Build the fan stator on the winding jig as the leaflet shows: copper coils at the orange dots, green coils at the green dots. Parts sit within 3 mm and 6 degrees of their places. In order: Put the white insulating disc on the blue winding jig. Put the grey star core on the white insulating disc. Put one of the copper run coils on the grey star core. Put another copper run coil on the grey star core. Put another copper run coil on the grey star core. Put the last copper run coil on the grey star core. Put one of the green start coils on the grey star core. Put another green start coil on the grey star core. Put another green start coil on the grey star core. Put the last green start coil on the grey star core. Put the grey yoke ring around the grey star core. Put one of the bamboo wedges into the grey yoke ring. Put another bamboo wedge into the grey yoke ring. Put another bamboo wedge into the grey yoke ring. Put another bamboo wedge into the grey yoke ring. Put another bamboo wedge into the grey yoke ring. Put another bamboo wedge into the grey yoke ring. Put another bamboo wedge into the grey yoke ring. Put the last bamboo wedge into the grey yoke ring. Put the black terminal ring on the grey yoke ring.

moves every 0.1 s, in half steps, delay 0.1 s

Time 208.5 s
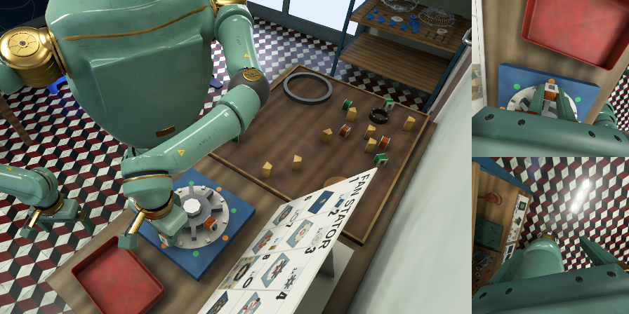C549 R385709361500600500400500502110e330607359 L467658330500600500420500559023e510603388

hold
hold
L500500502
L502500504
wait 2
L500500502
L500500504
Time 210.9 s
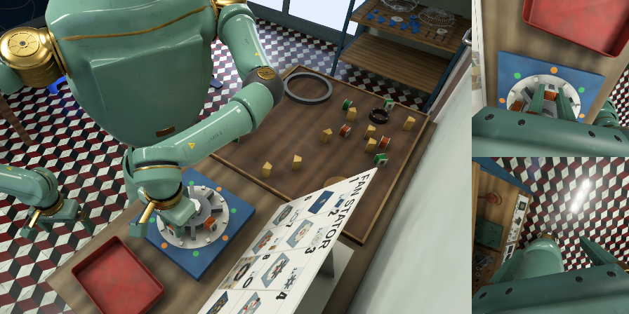C549 R385709361500600500400500502110e330607359 L470658335500600500420500560023e518603389

hold
L502500502
hold
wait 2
L500500500500500500515
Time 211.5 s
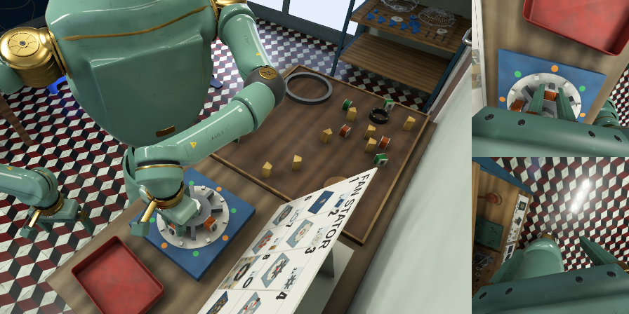C549 R385709361500600500400500502110e330607359 L471658336500600500420500559023e518603390

L500500500500500500509
hold
L500500502
hold
hold
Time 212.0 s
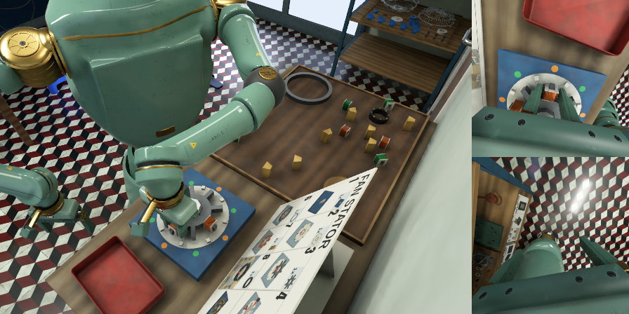C549 R385709361500600500400500502110e330607359 L471658336500600500420500559032e518603390

L500496500
L500494500
L500490500
L500486500
L500480500
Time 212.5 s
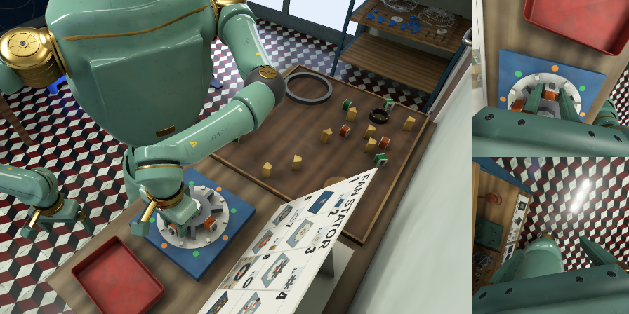C549 R385709361500600500400500502110e330607359 L471657336500600500420500559032e518603390

L500474500
L500470502
L500470502
L500472500
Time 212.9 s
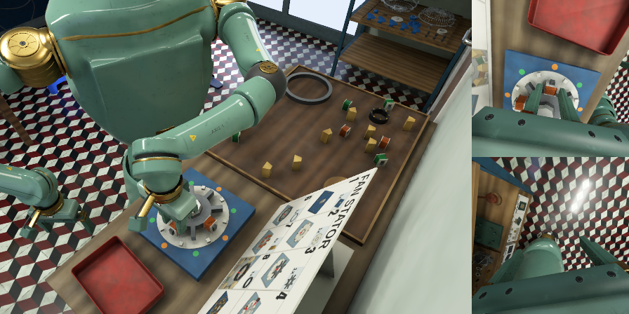C549 R385709361500600500400500502110e330607359 L471651336500600500420500560032e519599389

L498476500
L498484500
hold
L500498502
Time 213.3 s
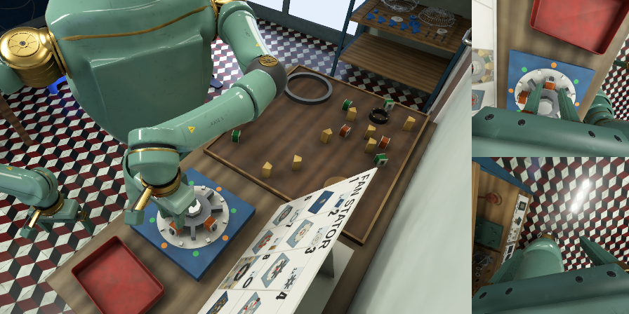C549 R385709361500600500400500502110e330607359 L471647335500600500420500559032e518596389

hold
hold
hold
L506498506500504500500
L515498515500506500500
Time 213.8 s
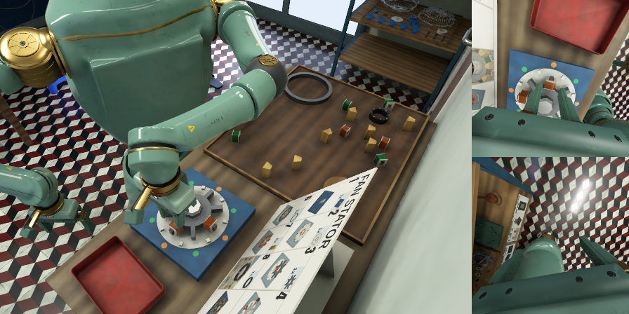C549 R385709361500600500400500502110e330607359 L471647336500600500420500560032e519596389

L529500526500510500500
L542500534500514500500
L556498545500520500500
L567496556500524500500
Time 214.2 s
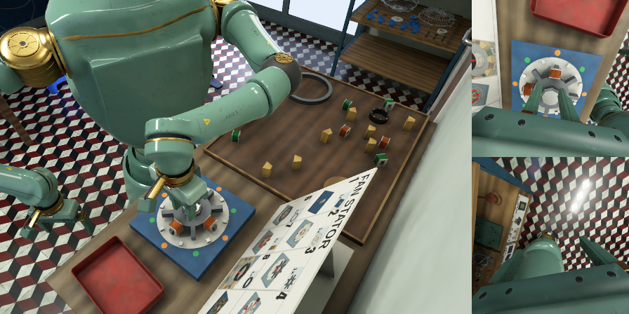C549 R385709361500600500400500502110e330607359 L479647343500600500427500568032e530597394

L577496564502526500500e587512549
L584496567502528500500e587516557
L586500567502530500500
L586500569502530500500
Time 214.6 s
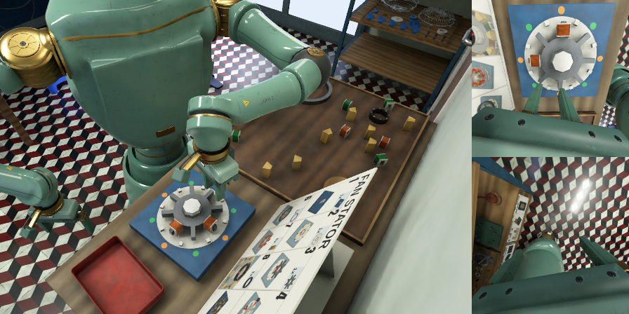C549 R385709361500600500400500502110e330607359 L496646356499600499442500581032e549600406

L586500567502530500500
L589498563502530498500
L591496561502530498500
L591496561502530500500e553516587
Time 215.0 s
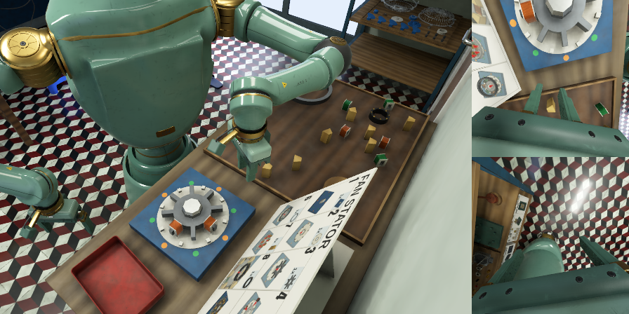C549 R385709361500600500400500502110e330607359 L512646368499600500459500591032e560602418

L597500558502530500500e545520591
L603500554502530498500e539516592
L601498552502530498500
L595498547500530500505
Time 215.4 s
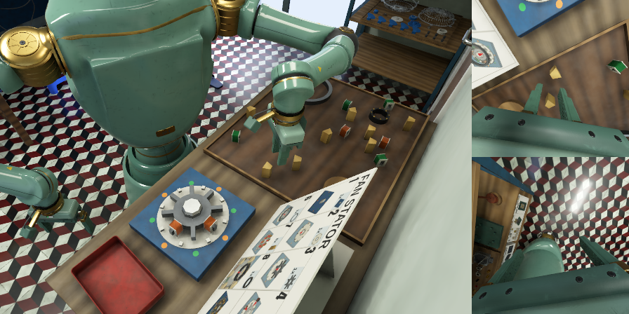C549 R385709361500600500400500502110e330607359 L535646381499600500482500598032e571606442

L598500542500530500500
L600502538500528498497
L602502534500528498500
L600502532500530498500
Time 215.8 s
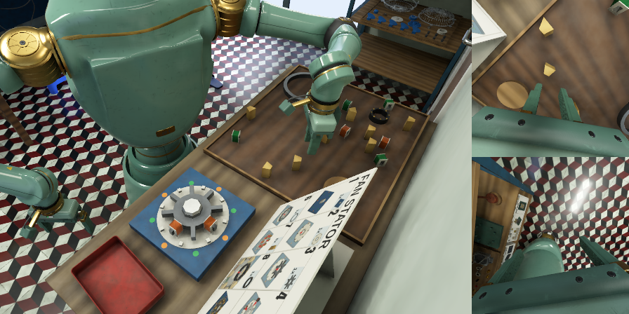C549 R385709361500600500400500502110e330607359 L556646389499600500503500600034e574607458

L600500532500530500500
L600498532500530500500
L602496532500528498500
L604496532500528498505
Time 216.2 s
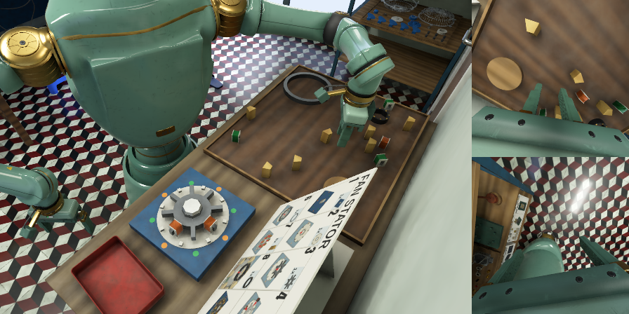C549 R385709361500600500400500502110e330607359 L575646395499600500523500597034e574607465

L600502530500528498500
L597504527500528498497
L587504523500524498500e498514496
L575500520500522498500
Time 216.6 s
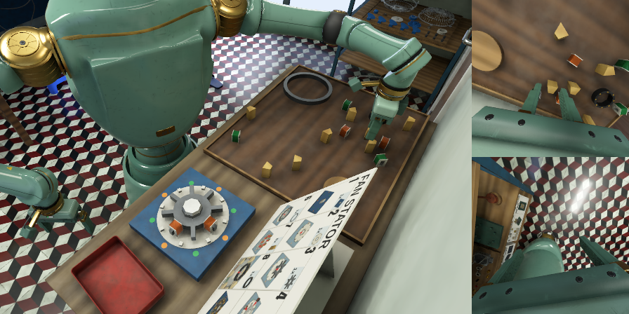C549 R385709361500600500400500502110e330607359 L598647402499600501543500590036e574609468

L561508515500518498500
L551514513500514498500
L530524508500508500500
L512528503500504498504
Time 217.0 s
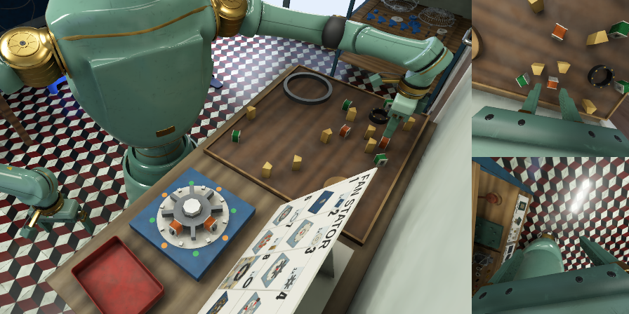C549 R385709361500600500400500502110e330607359 L609650405499600501553500585036e574611466

L504526498
L502518498
L500508498498500500497
L498502500
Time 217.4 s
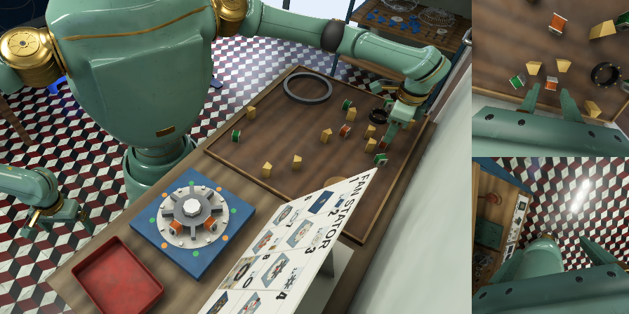C549 R385709361500600500400500502110e330607359 L610654405500600501553499585040e573613466

hold
hold
hold
L500508502
L500514504500498500500
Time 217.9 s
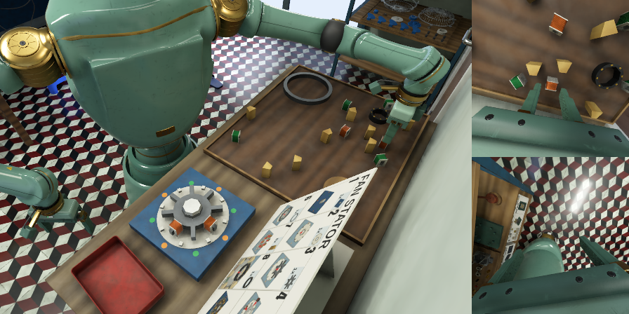C549 R385709361500600500400500502110e330607359 L610654405499600500553500585037e573613466

L500518506
L500520506
L500522504500500498500
L500520504
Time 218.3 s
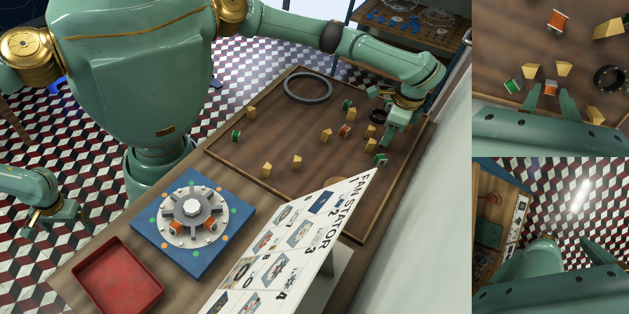C549 R385709361500600500400500502110e330607359 L610659406500600501553499585037e573615467

L500516502
L500512502
L498508500
hold
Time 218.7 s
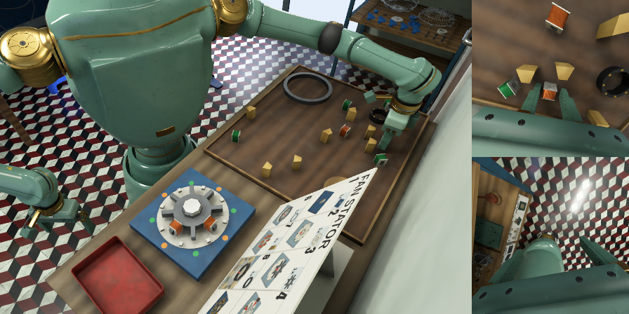C549 R385709361500600500400500502110e330607359 L609662406500600501553499585037e573616468

hold
L500498500500500500494
hold
hold
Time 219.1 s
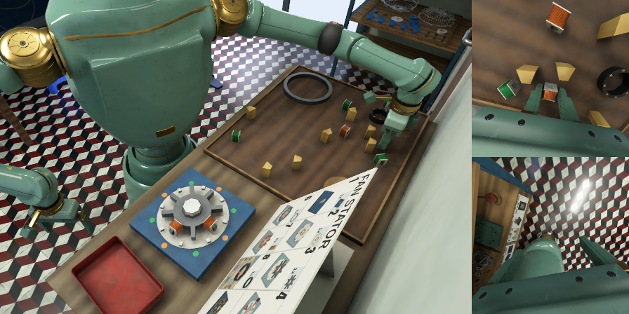C549 R385709361500600500400500502110e330607359 L609662406500600501553499585031e573616468

hold
L500500502500500500491
hold
L500500502500500500490
L500500502500500500490
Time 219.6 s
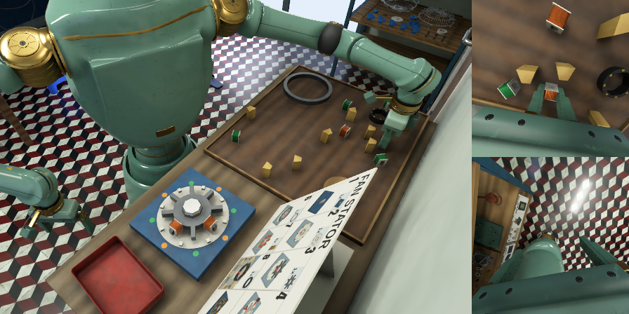C549 R385709361500600500400500502110e330607359 L609662406500600501553499585023e573616468

L500500500500500500490
hold
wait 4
L500490500
L498480500
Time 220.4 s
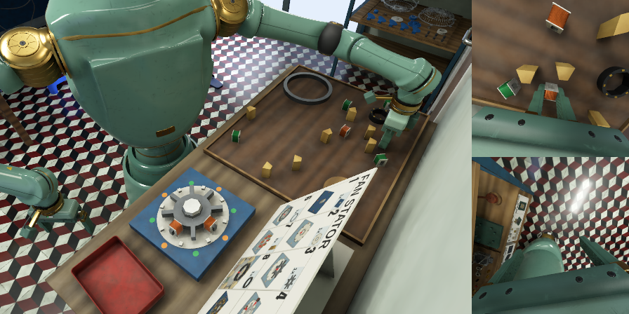C549 R385709361500600500400500502110e330607359 L610662406500600501553499585023e573616468

L498464500
L498450502
L496440500
L486438495
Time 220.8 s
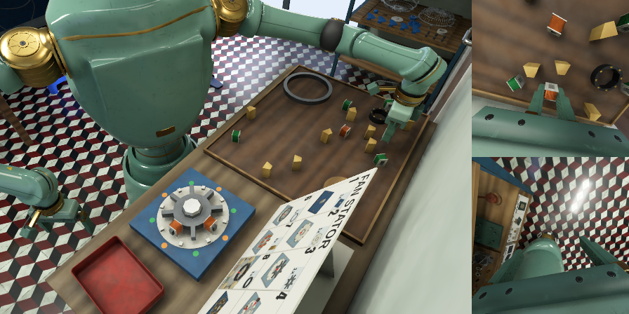C549 R385709361500600500400500502110e330607359 L609653406500600500553500585023e573613468

L459452488
L429472480502502500500
L411488473
L404496469500502502500
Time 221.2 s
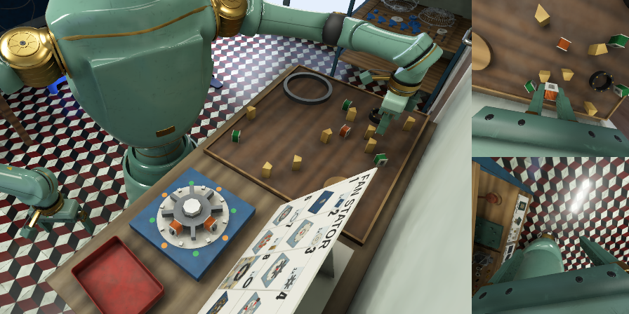C549 R385709361500600500400500502110e330607359 L596645402501600501553498585023e574609468

L400502470
L397504472500504502500
L399500472
L401498470500502502500
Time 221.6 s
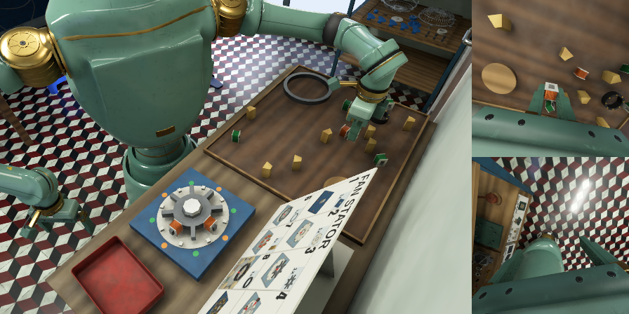C549 R385709361500600500400500502110e330607359 L578645396501600501555499584023e574609466

L400498470500502502500
L398498468500504502500
L398498468
L400498468500502502500
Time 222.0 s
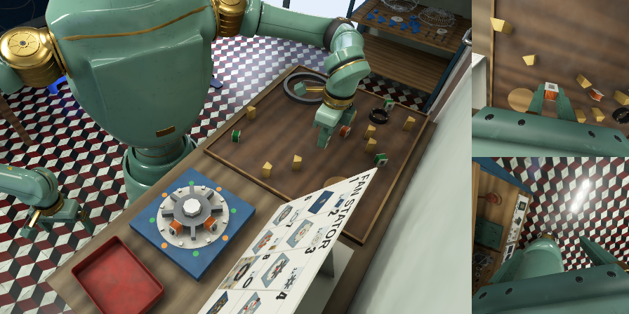C549 R385709361500600500400500502110e330607359 L557645389501600501557499582023e574609458

L400498468500502502500
L400498468e482502429
L401498470500502500500e478504427
L403500473500504500500
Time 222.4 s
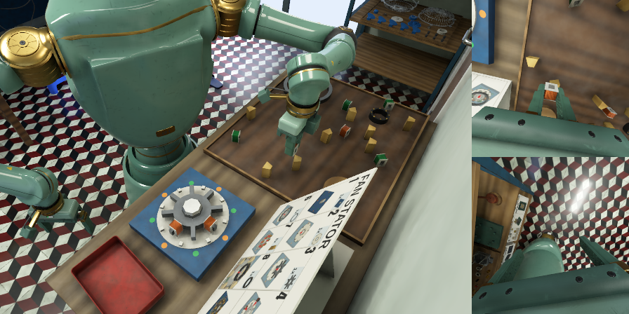C549 R385709361500600500400500502110e330607359 L536645382500600501557499582023e572608445

L401500472
L397500472498502502500
L395498472498502502500
L395498472500504502500
